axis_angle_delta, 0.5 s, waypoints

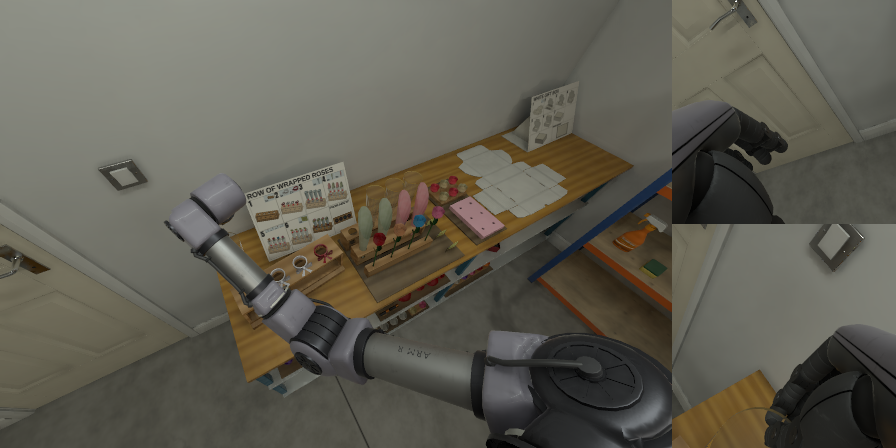R 684 -137 401, -4 -1 -100, 100 7 -4, 0, tips 15 42 124, 21 54 125, 5 51 125, -12 43 55, -28 40 51. L 476 359 253, 0 0 -100, -100 0 0, 96, tips 15 12 123, 26 -105 124, 5 -106 125, -16 -106 122, -40 -102 103. Base. Head -48 52. Camera 210 -56 944, 41 -46 -79, -74 -67 0

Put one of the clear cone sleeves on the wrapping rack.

right position: 0.1 0.2 -6.4; rotation: -0.01 -0.20 0.98 3.5; thumb: 0.1 1.0 -0.4; index: 0.0 -0.5 -0.2; middle: 0.0 -0.4 -0.3; ring: 0.0 0.0 0.0; little: 0.0 0.0 0.0
left position: 0.0 0.0 0.0
base: 0.0 0.0 0.0
